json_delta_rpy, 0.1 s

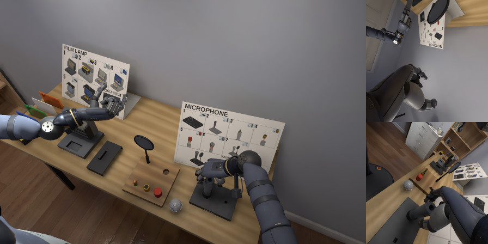R 515 -191 941, 0 -1 -100, -12 99 -1, 45, tips 15 16 124, 23 76 125, 6 77 125, -10 40 65, -22 39 60. L 558 199 1222, 95 0 31, -12 92 36, 39, tips 16 -10 124, 15 -84 125, 6 -43 74, -10 -40 66, -22 -40 59. Camera 136 -241 1776, 57 25 -78, 41 -91 1

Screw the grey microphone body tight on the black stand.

{"right": {"rotation": {"roll": 0.3, "pitch": 0.1, "yaw": 11.5}}}
